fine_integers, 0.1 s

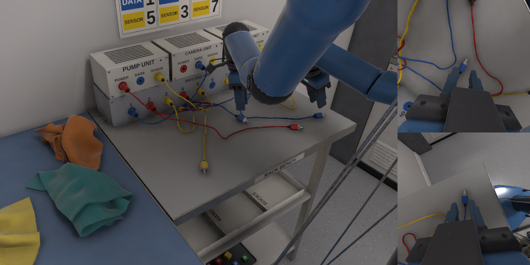R 382 -267 70, -10 -41 -91, -98 22 0, 28. L 509 -46 70, -13 -10 -99, -61 79 0, 29. Base. Camera -162 613 629, 65 -48 -59, -58 -82 2
38210,-26720,7034,17332,-21702,3765,2836,50864,-4587,6964,9554,-28218,817,2930,0,0,0

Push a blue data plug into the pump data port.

37862,-27375,6274,17238,-21771,3824,2837,50837,-4558,6955,9559,-28218,816,2930,-3,-4,0
